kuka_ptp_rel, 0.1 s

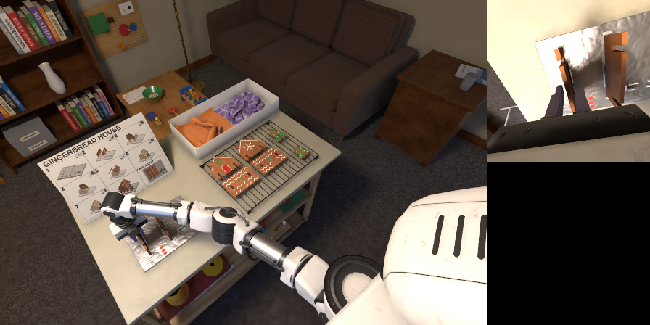R joints -9 75 -67 43 63 -94 44, 848 329 867, 0 0 -100, 6 -100 0, 20. Torso joints 685. Base. Camera 241 237 1816, 53 -35 -77, -59 -81 -4

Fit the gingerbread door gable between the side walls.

PTP_REL {A1 0.27, A2 1.86, A3 -1.14, A4 0.30, A5 2.09, A6 -0.85, A7 0.47}
